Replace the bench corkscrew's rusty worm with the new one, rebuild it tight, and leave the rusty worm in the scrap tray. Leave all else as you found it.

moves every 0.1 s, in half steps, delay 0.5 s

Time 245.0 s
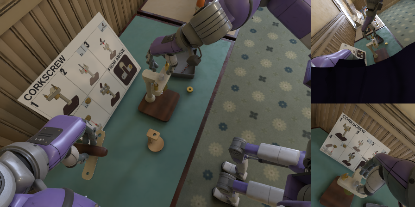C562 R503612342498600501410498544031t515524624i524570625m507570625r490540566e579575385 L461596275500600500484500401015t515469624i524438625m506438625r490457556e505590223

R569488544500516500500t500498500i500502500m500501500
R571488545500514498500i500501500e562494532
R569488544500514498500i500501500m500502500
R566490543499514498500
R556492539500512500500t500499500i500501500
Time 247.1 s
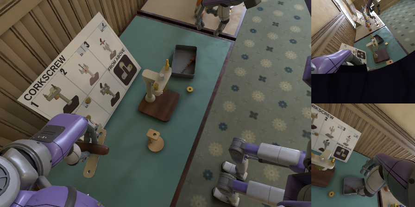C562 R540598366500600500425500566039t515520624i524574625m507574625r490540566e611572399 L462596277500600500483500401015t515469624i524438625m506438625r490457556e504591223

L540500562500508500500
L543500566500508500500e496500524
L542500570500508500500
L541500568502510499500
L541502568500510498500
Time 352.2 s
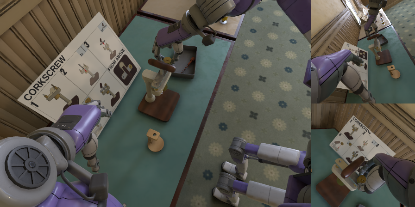C562 R508617353500600500406500534019t515530624i524563625m506564625r490540562e590577392 L468594280500600500495500400096t515512623i524395624m506394625r490460566e506592219

R500500500500528498500t500499500i500501500m501500500r500499502
Rt500499500m501501500
R502500500500500500500t500499500i500502500m500502500
R500500500t500499500i500502500m500502500
Rt500497500i500503500m500503500
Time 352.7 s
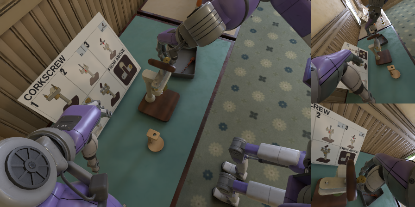C562 R508617352500600500454500589019t515530624i524563625m506564625r490541558e577571380 L468594280500600500495500400096t515512623i524395624m506394625r490460566e506592219

Rt500494500i500506500m500506500r500500502
Rt500495500i500505500m500504500r500500504
Rr500500504
Rr500500503
R500500500500478500500r500500502
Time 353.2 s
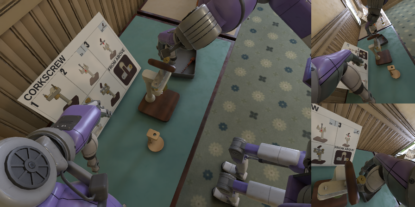C562 R508617353500600500457500590025t515527624i524567626m507567626r490540560e576570379 L468594280500600500495500400096t515512623i524395624m506394625r490460566e506592219

R500500500500442500500i500499500
R502500500500420500500
R502500500500414500500
R502498500500412500500
R500500502500414500500
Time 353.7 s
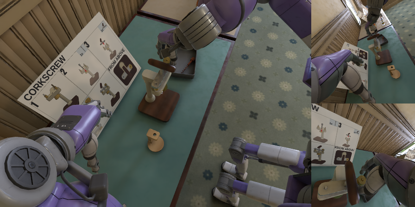C562 R508617352500600500451500587035t515522624i524572626m507571626r490540565e577571381 L468594280500600500495500400096t515512623i524395624m506394625r490460566e506592219

R500500502498436501500
R500500502498470501500
hold
R500500500
hold
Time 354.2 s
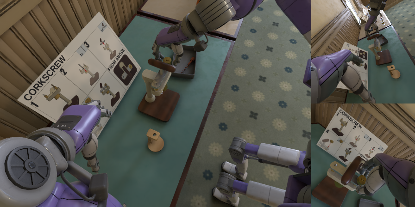C562 R508616352501600501404500527034t515522624i524571626m507571626r490540566e590577393 L468594280500600500495500400096t515512623i524395624m506394625r490460566e506592219

R500500500500500500500
R500500500
hold
hold
hold
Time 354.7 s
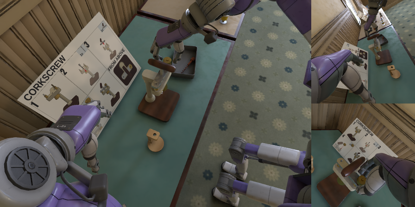C562 R508616353500600500401500514034t515522624i524571626m507571626r490540566e592579395 L468594280500600500495500400096t515512623i524395624m506394625r490460566e506592219

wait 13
Rt500505500i500494500m500494500
hold
Rt500505500i500494500m500494500
Rt500505500i500494500m500494500
Rt500505500i499499500m500498500
Rt500501500i499498500m500498499
Rt501509497i499494498m499494497r500500499
Rt502516495i499490497m499490496r500500497
Rt502521493i498488496m499488495
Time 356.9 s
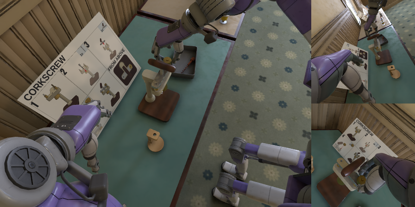C562 R508616353500600500401500514023t515527625i524565626m507565626r490540566e592579395 L468594280500600500495500400096t515512623i524395624m506394625r490460566e506592219

Rr500500497
R500500500500520500500t502521493i498488496m500488495r500500497e494486492
R500500500500554500500
R500500500500578500500r500500497
R500500500500586500500
R500500500500586500500r500501497
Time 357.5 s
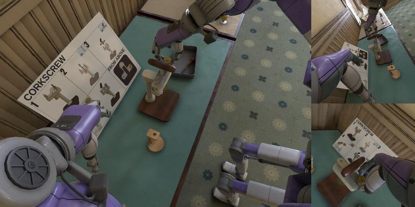C562 R508616353500600500401500514019t515530624i524563626m506563626r490540563e592579395 L468594280500600500495500400096t515512623i524395624m506394625r490460566e506592219

R500500500500588500500e443474440
R500500498502568499500t501511497i499494498m500494498r500500499
R500500498502534499500t500501500i500501500m500500501r500499502
Rt500499500m500501500r500499502
Rt500498500i500501500m500501499
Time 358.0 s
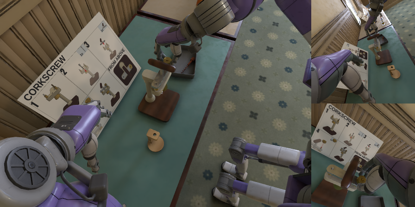C562 R508617353500600500425500567018t515529624i524563625m506563625r490540559e582573386 L468594280500600500495500400096t515512623i524395624m506394625r490460566e506592219

Rt500498500i500502500m500502499
Rt500498500i500502500m500502500
Rt500495500i499507500m500507500r500500503
Ri499506500m500505500r500500505
Ri499503500r500500505
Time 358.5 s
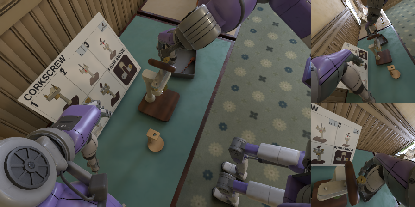C562 R508616353500600500457500590023t515527624i525565626m507565626r490540559e576570379 L468594280500600500495500400096t515512623i524395624m506394625r490460566e506593219

hold
R500500500500480500500r500500502
R500500500500446500500
R500500500498422500500
R500500500498412500500
R500502500500414500500
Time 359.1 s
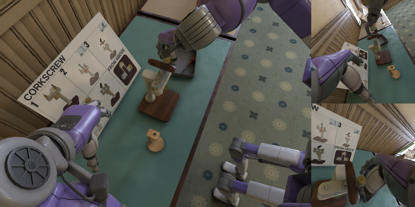C562 R508617353500600500457500590034t514522624i524571626m507571626r490540564e576570379 L468594280500600500495500400096t515512623i524395624m506394625r490460566e506593219

R500500500500414502500
R502500500498434501500
R501500502500468502500
hold
hold
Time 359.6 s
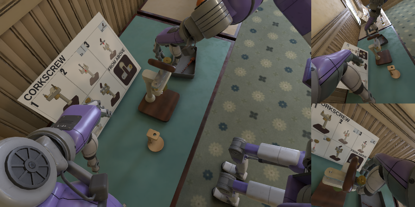C562 R508617352501600500414500551034t514522624i524571626m507571626r490540565e588575391 L468594280500600500495500400096t515512623i524395624m506394625r490460566e506593219

hold
hold
hold
hold
hold
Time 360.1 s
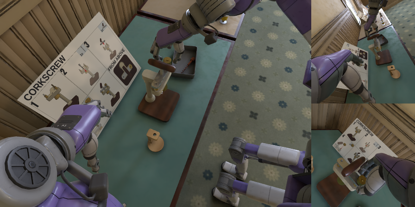C562 R508617352499600501401499514034t514522624i524571626m507571626r490540566e592579394 L468594280500600500495500400096t515512623i524395624m506394625r490460566e506593219

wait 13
Rt501501500i500498500m500499500
Rt501505500i500494500m500494500
Ri500494500
Rt500505500i500494500m500494500
Rt500504500i500494500m500494500
Rt500504500i500499499m500499499
Rt500504499i499496499m500497498
Rt501512497i499493498m499493497r500501498
R500500500t502519494i498488497m499489496r500500497
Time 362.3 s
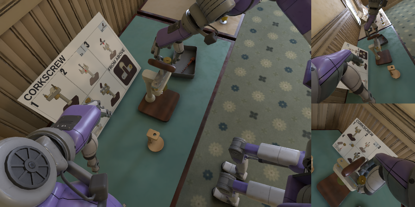C562 R508617352499600500401499515025t515526624i524566626m507566626r490540566e592579395 L468594280500600500495500400096t515512623i524395624m506394625r490460566e506593219

R500500500498522500500t502520493i498488496r500500497e494484492
R500500500499558498500t501521493i498488496m500488496r500500497
R500500502500580498500t501517495i498490497m500490496r500500497
R500500502502586500500t501519494i498489497m499488496r500500497
R501500502502586500500t502520493i498489496m499488495r500501497
R501500502500588500500t501516495i498491497m500490496
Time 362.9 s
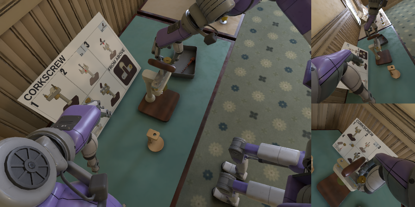C562 R508617352500600500402500521019t516530624i524562626m506564625r490540563e592578394 L468594280500600500495500400096t515512623i524395624m506394625r490460566e506592219

R502498500500566500500t500508498i499496499m500496499r500500499
R502498500502528500500t499500500i500501500m500501500r500499502
Rt499499500i500501500m500501500
Rt499499500i500501500m500502500
Rt500499500i500502500m500502500
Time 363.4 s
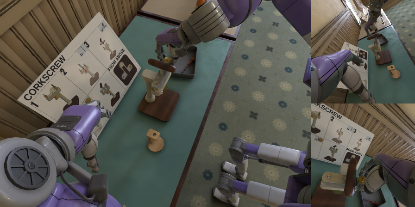C562 R508617353500600499446500584019t516529624i524562625m506563625r490541558e578571382 L468594280500600500495500400096t515512623i524395624m506394625r490460566e506592219

Rt500498500i500503500m500504500
Rt500494500i499507500m500505500r500500502
Rt499495500r500500504
Rt499498500r500500504
Ri500500499r500500503
R500502500500478500500t500501500r500500502
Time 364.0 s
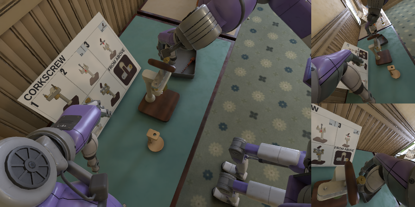C562 R508616353500600500457499590025t516526625i524566626m506567626r490540560e576571380 L468594280500600500495500400096t515512623i524395624m506394625r490460566e506592219

R500502500500442498500
R500500500500422500500r500500501
R502498500498416500500
R500498500498414500500e554522547
R500500500500412500500
